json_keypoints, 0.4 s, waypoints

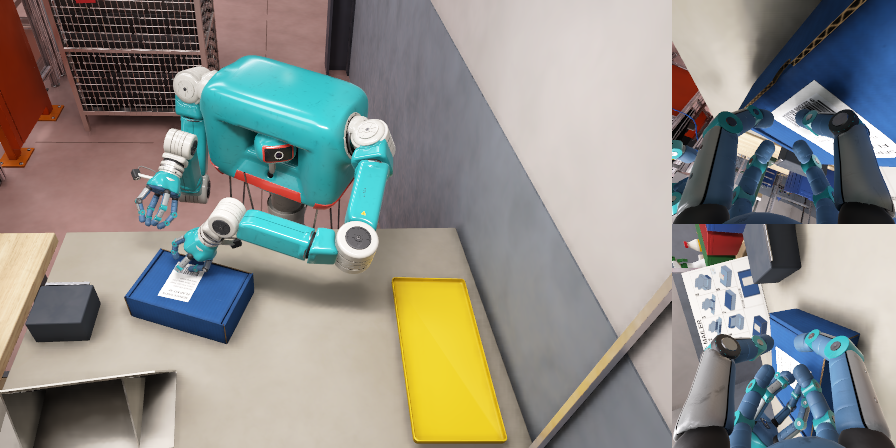R 425 -145 153, 84 13 -53, -49 63 -60, 30, tips 0 -22 123, 22 0 123, 0 22 123, -22 0 123. L 460 -29 99, 17 -55 -82, -2 83 -56, 31, tips 0 23 123, 22 0 123, 0 -22 123, -21 0 123. Base. Camera 1076 605 1061, -67 -26 -70, -43 90 7
{"right": {"points": [324.6, -161.2, 217.2, 437.0, -160.9, 168.3, 412.6, -129.1, 138.2], "thumb": [0.0, -21.7, 123.1], "index": [21.6, 0.0, 123.4], "middle": [0.0, 21.9, 123.3], "ring": [-22.0, 0.0, 122.9]}, "left": {"points": [438.9, 36.7, 197.2, 459.0, -8.2, 84.8, 460.1, -50.7, 113.6], "thumb": [0.0, 23.2, 123.2], "index": [21.8, 0.0, 122.9], "middle": [0.0, -21.6, 123.3], "ring": [-21.3, 0.0, 123.3]}, "base": [0.0, 0.0, 0.000]}

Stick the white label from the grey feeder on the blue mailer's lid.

{"right": {"points": [336.6, -169.2, 224.2, 457.4, -179.9, 185.6, 416.3, -126.2, 134.8], "thumb": [0.0, -39.5, 123.1], "index": [40.2, 0.0, 123.4], "middle": [0.0, 39.5, 123.3], "ring": [-39.6, 0.0, 122.9]}, "left": {"points": [435.5, 47.5, 223.4, 455.0, 9.0, 106.6, 456.6, -45.9, 143.9], "thumb": [0.0, 33.9, 124.4], "index": [30.3, 0.0, 122.9], "middle": [0.0, -30.2, 123.3], "ring": [-29.9, 0.0, 123.3]}, "base": [0.0, 0.0, -0.001]}
